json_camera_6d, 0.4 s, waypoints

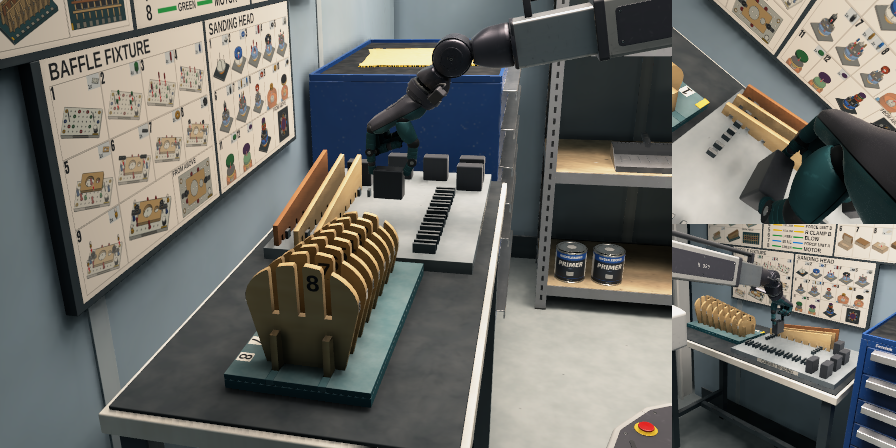R 95 -102 1304, 3 93 36, -97 -6 25, 25, tips 15 14 122, 15 77 123, 7 31 73, -8 28 67, -16 30 57. Base. Camera 518, -4 -93 -36
{"arm": {"position": [0.095, -0.102, 1.304], "rotation": [-0.255, 0.357, -0.899, -0.966, -0.062, 0.250], "gripper": 0.025, "thumb": [0.015, 0.014, 0.122], "index": [0.015, 0.077, 0.123], "middle": [0.007, 0.031, 0.073], "ring": [-0.008, 0.028, 0.067], "little": [-0.016, 0.030, 0.057]}, "base": [0.000, 0.000, 0.000]}

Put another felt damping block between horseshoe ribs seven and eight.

{"arm": {"position": [0.067, -0.107, 1.216], "rotation": [-0.270, 0.352, -0.896, -0.962, -0.063, 0.265], "gripper": 0.011, "thumb": [0.016, 0.029, 0.119], "index": [0.016, 0.060, 0.121], "middle": [0.007, 0.032, 0.071], "ring": [-0.008, 0.029, 0.064], "little": [-0.016, 0.030, 0.057]}, "base": [0.000, 0.000, 0.000]}
